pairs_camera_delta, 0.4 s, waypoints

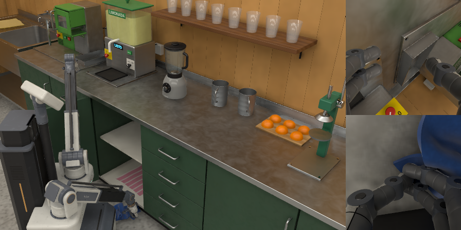R -284 765 2839, 12 77 63, -64 -43 64, 0, tips 0 3 143, 12 7 143, -12 2 147. L -738 -366 2822, -13 9 99, -56 -83 0, 52, tips 0 36 145, 12 -34 147, -12 -34 146. Camera 2073, 1 -87 -49

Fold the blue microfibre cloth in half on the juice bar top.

R: position x=+3 y=+7 z=-7 rotation rx=-0.1 ry=+0.0 rz=+0.0 thumb thumb_x=+0 thumb_y=+16 thumb_z=-10 index index_x=+0 index_y=-8 index_z=-3 middle middle_x=+0 middle_y=-17 middle_z=-9 | L: position x=+0 y=+1 z=+0 grip=+1 thumb thumb_x=+0 thumb_y=+0 thumb_z=+0 index index_x=+0 index_y=+0 index_z=-1 middle middle_x=+0 middle_y=+0 middle_z=+0
